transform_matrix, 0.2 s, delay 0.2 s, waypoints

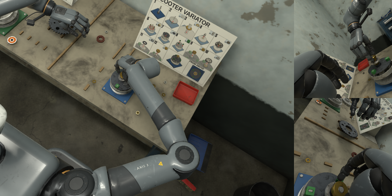R 575 -58 132, 0 -1 -100, 35 94 -1, 20, tips 17 21 124, 26 72 125, 6 43 75, -13 40 66. L 599 190 186, 16 -51 -84, -25 81 -54, 31, tips 17 -23 123, 26 -70 124, 6 -71 125, -15 -71 121. Base. Camera 103 -277 1106, 41 7 -91, 52 -84 17
right matrix: -0.936 0.353 0.001 0.575 0.353 0.936 -0.006 -0.058 -0.003 -0.005 -1.000 0.132; gripper: 0.020; thumb: 0.017 0.021 0.124; index: 0.026 0.072 0.125; middle: 0.006 0.043 0.075; ring: -0.013 0.040 0.066
left matrix: -0.955 -0.248 0.161 0.599 -0.295 0.805 -0.514 0.190 -0.002 -0.539 -0.843 0.186; gripper: 0.031; thumb: 0.017 -0.023 0.123; index: 0.026 -0.070 0.124; middle: 0.006 -0.071 0.125; ring: -0.015 -0.071 0.121
base: 0.000 0.000 0.000

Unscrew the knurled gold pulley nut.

right matrix: -0.698 0.716 0.003 0.574 0.716 0.698 -0.005 -0.059 -0.006 -0.002 -1.000 0.132; index: 0.026 0.073 0.125; middle: 0.006 0.044 0.074; ring: -0.013 0.041 0.065
left matrix: -0.953 -0.254 0.163 0.598 -0.302 0.806 -0.510 0.190 -0.001 -0.535 -0.845 0.186; middle: 0.006 -0.070 0.125
